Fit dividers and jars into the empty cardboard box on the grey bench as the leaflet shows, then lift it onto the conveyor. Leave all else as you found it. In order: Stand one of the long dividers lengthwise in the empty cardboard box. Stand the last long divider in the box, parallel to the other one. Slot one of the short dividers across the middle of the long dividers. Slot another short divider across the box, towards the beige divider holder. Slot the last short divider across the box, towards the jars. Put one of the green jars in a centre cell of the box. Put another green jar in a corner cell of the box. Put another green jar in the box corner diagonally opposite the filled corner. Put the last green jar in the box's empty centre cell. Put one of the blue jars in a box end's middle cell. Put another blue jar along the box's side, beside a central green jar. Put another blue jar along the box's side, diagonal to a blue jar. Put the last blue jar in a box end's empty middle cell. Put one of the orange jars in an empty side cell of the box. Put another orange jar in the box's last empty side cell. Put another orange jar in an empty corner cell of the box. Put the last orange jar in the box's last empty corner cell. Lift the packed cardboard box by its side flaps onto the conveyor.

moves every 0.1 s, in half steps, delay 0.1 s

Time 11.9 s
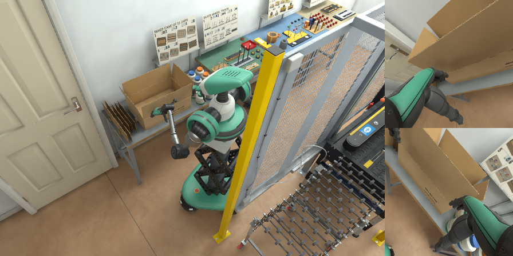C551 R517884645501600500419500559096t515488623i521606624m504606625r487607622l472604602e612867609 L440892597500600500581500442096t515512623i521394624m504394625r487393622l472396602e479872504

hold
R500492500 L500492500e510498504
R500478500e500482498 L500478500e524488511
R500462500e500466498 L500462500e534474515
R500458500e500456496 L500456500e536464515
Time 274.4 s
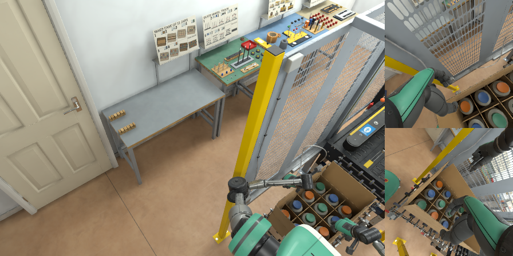C551 R681841359533594499444520581046t515516624i524578625m506577625r490540566l478539559e702778261 L637841424527596491553477419046t515484624i524422626m506422625r490460566l479461559e556812407

hold
hold
hold
hold
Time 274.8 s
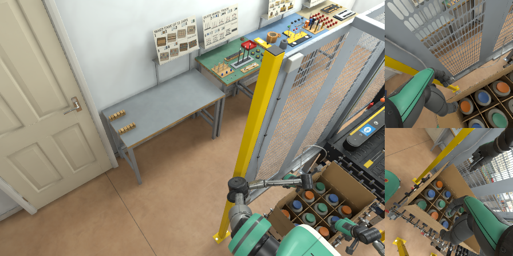C551 R681841359533594499444520581046t515516624i524578625m506577625r490540566l478539559e701778261 L637841424527596491553477419046t515484624i524422626m506422625r490460566l479461559e556812407

hold
hold
hold
hold
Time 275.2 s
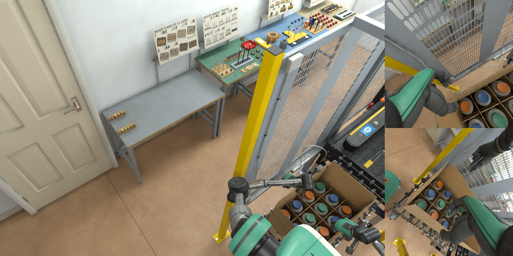C551 R681841359533594499444520581046t515516624i524578625m506577625r490540566l478539559e701778261 L637841424527596491553477419046t515484624i524422626m506422625r490460566l479461559e556812407

done
